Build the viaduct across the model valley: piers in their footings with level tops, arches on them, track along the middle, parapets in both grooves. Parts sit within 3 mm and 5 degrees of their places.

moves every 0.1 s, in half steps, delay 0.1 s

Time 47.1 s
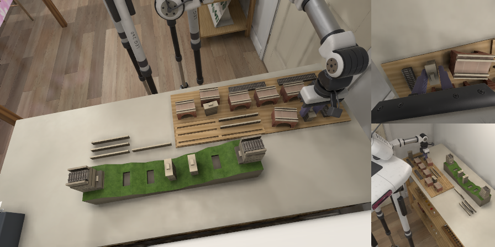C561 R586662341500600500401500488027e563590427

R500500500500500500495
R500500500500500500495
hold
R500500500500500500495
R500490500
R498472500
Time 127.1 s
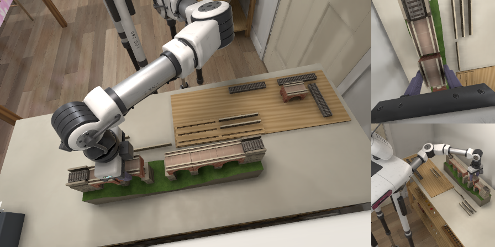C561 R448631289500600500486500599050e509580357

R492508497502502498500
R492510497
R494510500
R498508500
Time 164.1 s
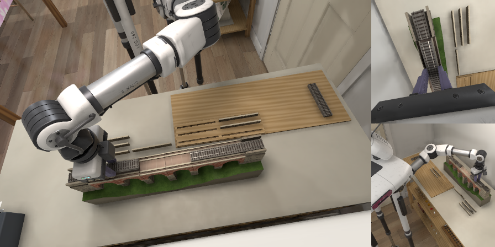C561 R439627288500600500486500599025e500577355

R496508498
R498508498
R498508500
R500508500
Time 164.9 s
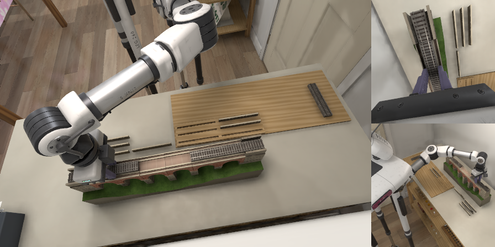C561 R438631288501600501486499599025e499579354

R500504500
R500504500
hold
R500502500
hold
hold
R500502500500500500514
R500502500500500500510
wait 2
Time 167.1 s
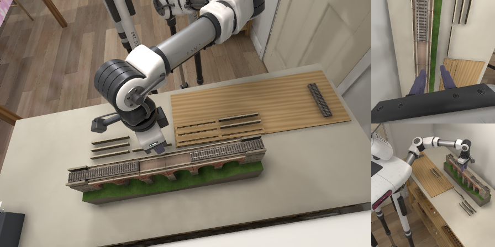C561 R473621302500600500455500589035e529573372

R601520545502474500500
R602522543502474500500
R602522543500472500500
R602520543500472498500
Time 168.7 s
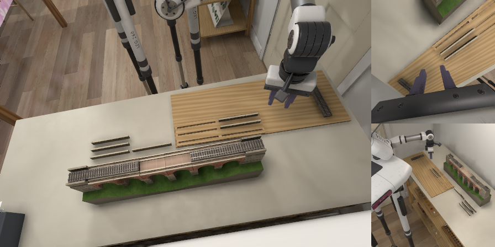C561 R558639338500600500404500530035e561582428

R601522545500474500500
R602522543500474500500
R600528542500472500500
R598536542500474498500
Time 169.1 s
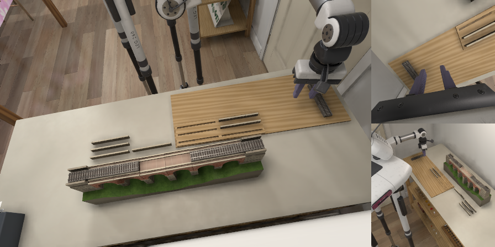C561 R580643347499600500401499510035e563585436

R586546538500476498500
R570552529500480500500
R549552519500488500500
R525544510500494498500
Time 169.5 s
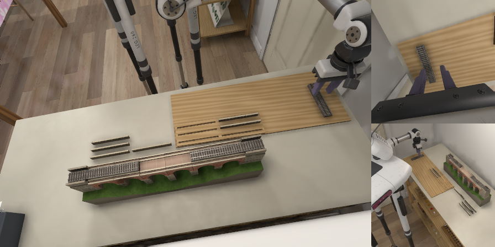C561 R596651354500600500400500494035e564591438

R510530505
R504516502
R502508500
R500504500
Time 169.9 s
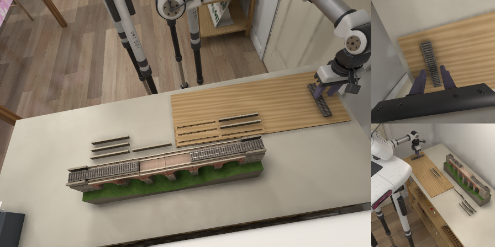C561 R602659356500600500401500490035e564594438

hold
hold
hold
hold
R500512500500498500500
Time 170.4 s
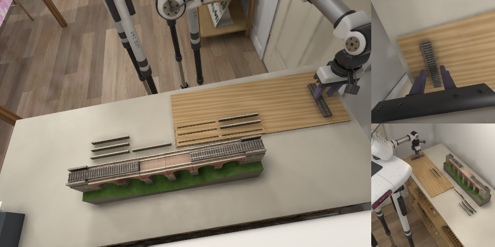C561 R602660356500600500401500490035e564594438

R502522502
R502524502
R502518502
R500514500
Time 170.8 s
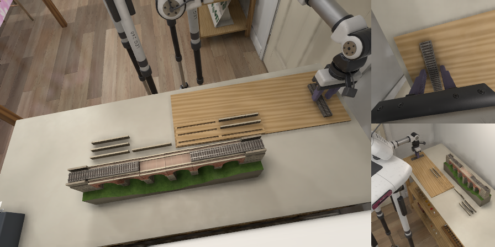C561 R602664356500600500401500489035e565596438

R500510500
hold
R500502500
hold
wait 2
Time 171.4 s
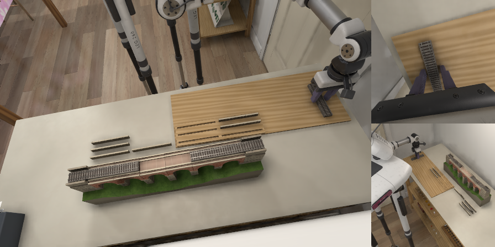C561 R602666356500600500401500489035e565597438

R500500500500500500495
hold
hold
R500500500500500500495
hold
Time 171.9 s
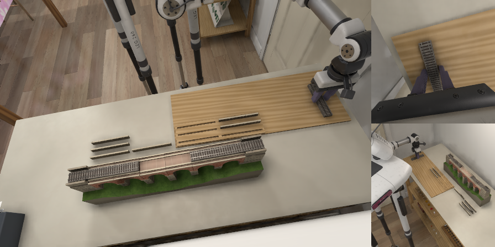C561 R602666356500600500401500489030e565597438

R500500500500500500495
hold
hold
R498490500
R498470500
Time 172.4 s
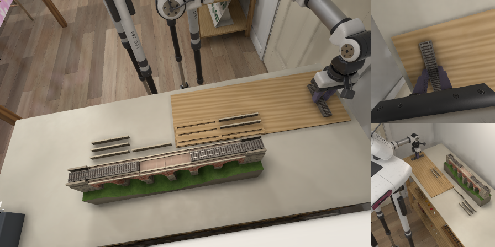C561 R602666356500600500401500489025e565597438

R492446497500502500500
R483424491500506500500
R465414482500512500500
R450412475500516500500
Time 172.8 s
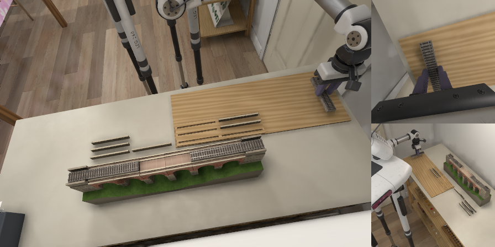C561 R599653355500600500400500492025e564592439

R434420468500522502500
R424430461500526502500
R414440458500528500500
R411450456500530500500
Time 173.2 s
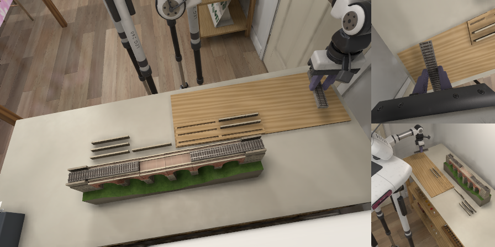C561 R587639349500600500400500506025e562583436

R407458454502532500500
R407464452502532502500
R405468452500534502500
R403472452500534500500
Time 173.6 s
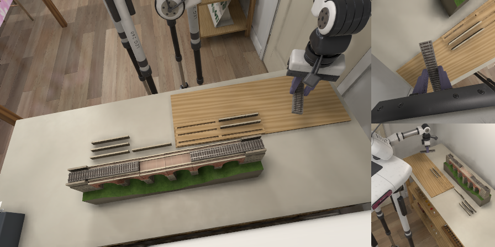C561 R565628338500600500405500531025e560578429

R401476450500534500500
R401480450500534500500
R403482450500534500500
R401482452500534500500
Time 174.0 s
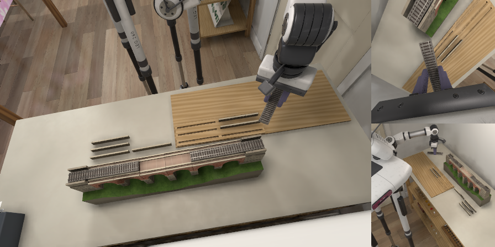C561 R545623328500600500416500554025e558575419

R401484450500534502500
R401484450500532502500
R401484450500534500500
R401484450498534500500
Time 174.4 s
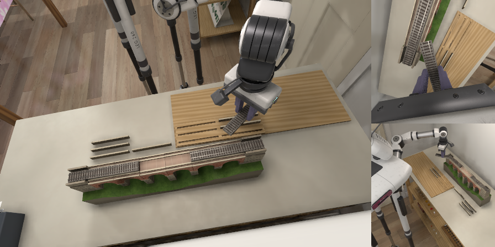C561 R524620318500600501431499573025e553573405

R401486450498534500500
R401486452500534500500
R401486452500534500500
R401486450500534502500
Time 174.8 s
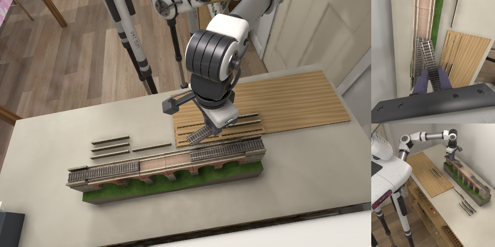C561 R503617308500600501452500588025e544572389

R401490450500534500500
R401500450498534500500
R411514454498530500500
R426532463500526500500
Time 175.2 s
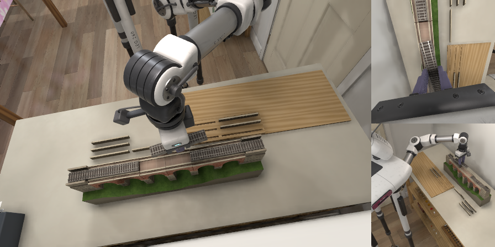C561 R482616297500600500475500597025e531573374

R450542475500518500500
R475540486
R492528495498502502500
R498516498
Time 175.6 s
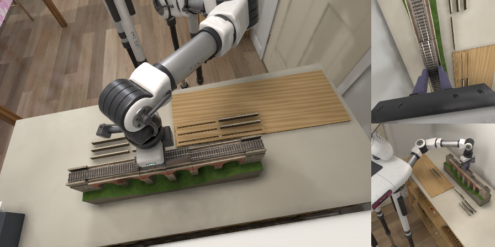C561 R473624293500600500485500599025e523577366

R500508500
hold
hold
hold
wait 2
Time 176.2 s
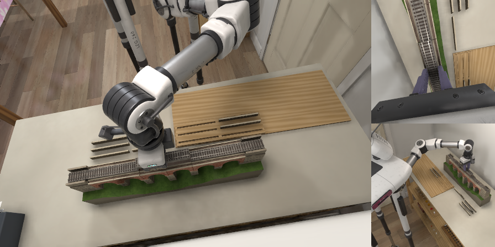C561 R472625293500600500485500599025e524578366

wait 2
R500504500
R500510500
R502510498
R502508498
R500510500
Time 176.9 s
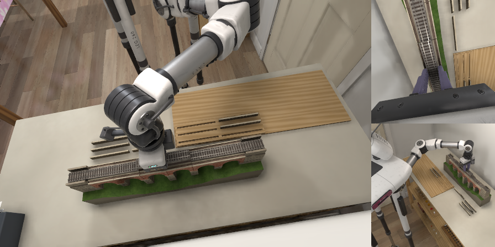C561 R473627293500600500485500599025e525579366

R500512502
R500512500
R500512500
R500512500
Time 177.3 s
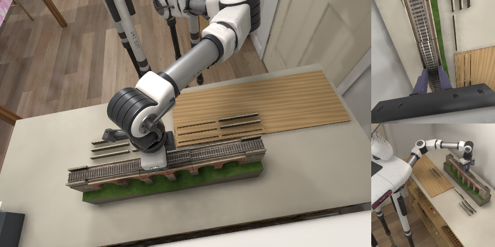C561 R473629293500600500485500599025e525580366

R500510500
R500508500
R500506500
R500504500
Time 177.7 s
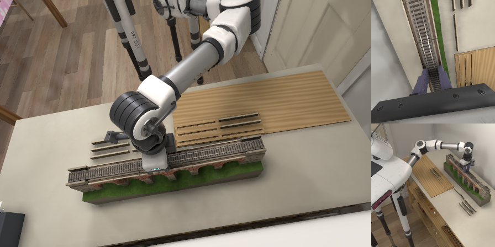C561 R473631293500600500486500599025e525581366

hold
R500502500
R500500500
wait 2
R500500500502502500514
R500500500502502500510
R500500500500500500500
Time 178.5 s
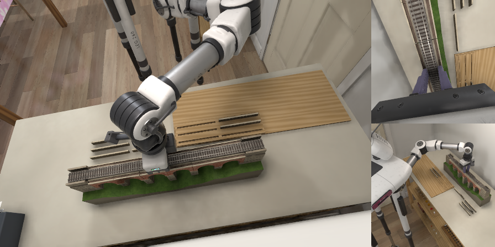C561 R473631293500600500486500599025e525581366

hold
hold
hold
R498490500
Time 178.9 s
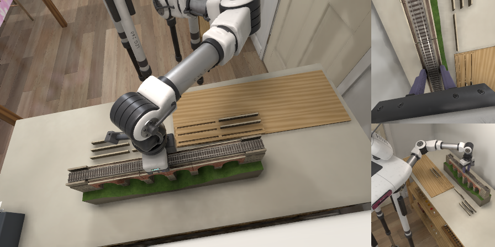C561 R473631293500600500486500599035e525581366

R496472500
R480458507
R451456517
R422470525
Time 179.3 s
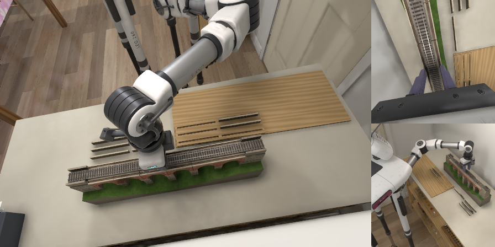C561 R472627293500600500486500599035e524579366

R406492530
R398512534
R398524534
R398530534
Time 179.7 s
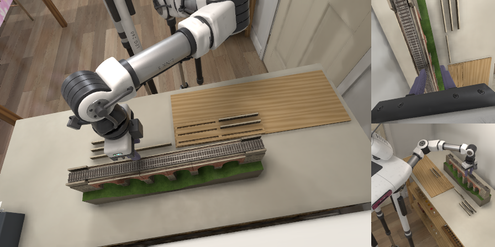C561 R453623299500600500486500599035e517576362

R400536534
R404544532
R408556528
R416568525
